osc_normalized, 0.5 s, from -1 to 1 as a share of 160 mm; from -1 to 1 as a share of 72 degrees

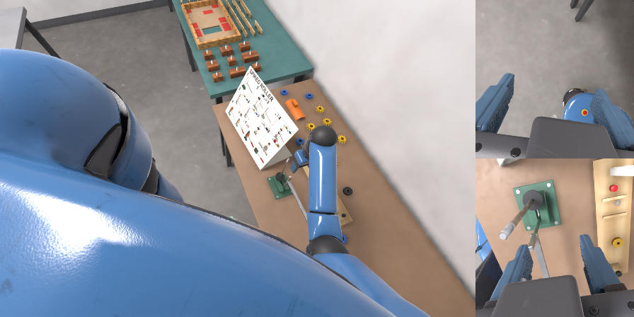R 506 -5 1003, 3 3 -100, 77 -64 1, 59. L 182 517 1055, 40 15 -91, 34 -94 0, 94. Base. Camera 83 32 1747, 39 23 -89, 51 -86 0

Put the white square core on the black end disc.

[0.424, -0.270, -0.087, 0.067, -0.050, 0.001, -0.09, 0.000, 0.000, 0.000, 0.000, 0.000, 0.000, -1.00, 0.000, 0.000, 0.000]
